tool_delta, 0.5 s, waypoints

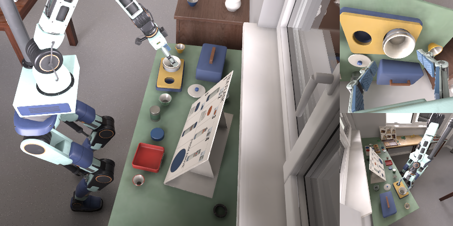R 4 1041 1179, 46 88 14, -31 1 95, 102. Base. Camera 1152, 0 78 62, 100 0 0

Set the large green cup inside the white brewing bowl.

R523445486503518506458 B500500500
